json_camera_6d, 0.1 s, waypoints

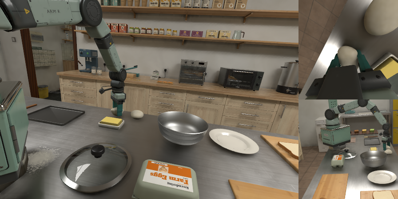R -189 75 858, -8 95 29, 56 28 -78, 52. Camera 353, 8 -95 -29
{"arm": {"position": [-0.189, 0.075, 0.858], "rotation": [0.825, -0.102, 0.555, 0.559, 0.283, -0.779], "gripper": 0.052}}

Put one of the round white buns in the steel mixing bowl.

{"arm": {"position": [-0.189, 0.074, 0.858], "rotation": [0.825, -0.101, 0.555, 0.559, 0.283, -0.779], "gripper": 0.051}}
